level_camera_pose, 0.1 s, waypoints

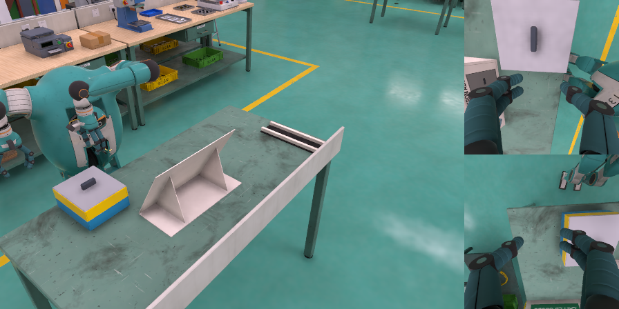R -762 797 1057, 0 100 0, 62 0 78, 58, tips 0 -38 145, 12 37 147, -12 37 147. L -539 802 1211, 0 100 -1, -79 1 62, 59, tips 0 39 146, 12 -37 147, -12 -38 147. Base. Camera 1052, 0 57 82, 100 0 0
R309699514500600500562500578058t500500500i500500500m500500500 L365700553500600499421501562059t500500500i500500500m500500500 B500500500

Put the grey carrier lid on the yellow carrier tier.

R309699514500600500562500578059 L365700553500600500421500562060
